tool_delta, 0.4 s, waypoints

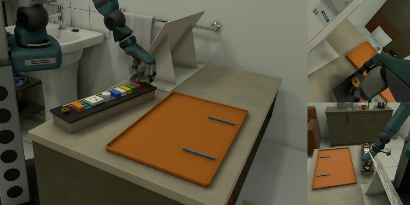R -11 411 1055, 0 100 0, 94 0 -35, 15, tips 12 26 124, 18 68 125, 6 45 69. Base. Camera 475, 3 43 90, 100 -6 0

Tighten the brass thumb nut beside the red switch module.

R500500500500500500485t491513499i509487498m500500500 B500500500
